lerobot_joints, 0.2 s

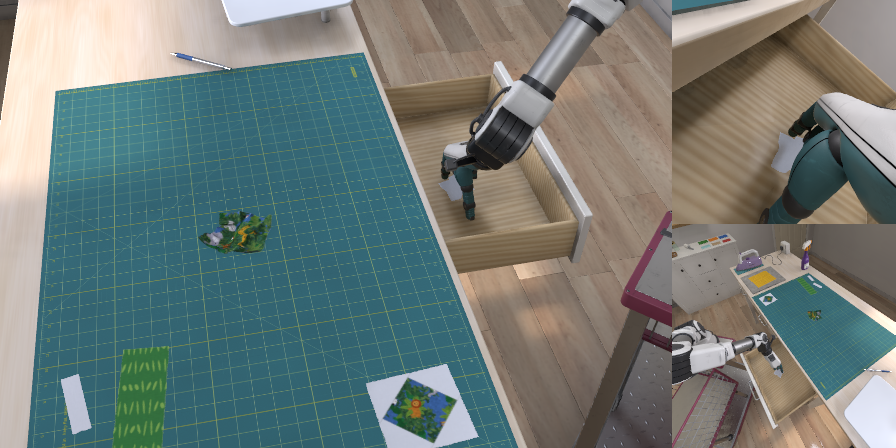R joints -47 -55 -119 130 -110 67 132, 263 -600 810, 3 3 -100, -64 -77 -5, 72, tips 15 -12 123, 15 105 124, 6 44 74, -10 40 66. Camera 1279 -161 1832, -58 -40 -71, -56 83 -2
{"j1.pos": -47.5, "j2.pos": -54.8, "j3.pos": -118.7, "j4.pos": 130.3, "j5.pos": -110.3, "j6.pos": 66.5, "j7.pos": 132.1, "grip.pos": 75, "thumb_x.pos": 14.6, "thumb_y.pos": -12.5, "thumb_z.pos": 122.8, "index_x.pos": 14.9, "index_y.pos": 105.3, "index_z.pos": 123.8, "middle_x.pos": 6.2, "middle_y.pos": 43.6, "middle_z.pos": 74.1, "ring_x.pos": -9.9, "ring_y.pos": 40.3, "ring_z.pos": 66.1}

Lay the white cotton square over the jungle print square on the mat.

{"j1.pos": -47.9, "j2.pos": -55.1, "j3.pos": -118.6, "j4.pos": 129.8, "j5.pos": -109.0, "j6.pos": 66.9, "j7.pos": 132.3, "grip.pos": 75, "thumb_x.pos": 14.7, "thumb_y.pos": -12.6, "thumb_z.pos": 122.7, "index_x.pos": 14.9, "index_y.pos": 105.6, "index_z.pos": 123.9, "middle_x.pos": 6.2, "middle_y.pos": 43.7, "middle_z.pos": 74.2, "ring_x.pos": -9.9, "ring_y.pos": 40.3, "ring_z.pos": 66.2}
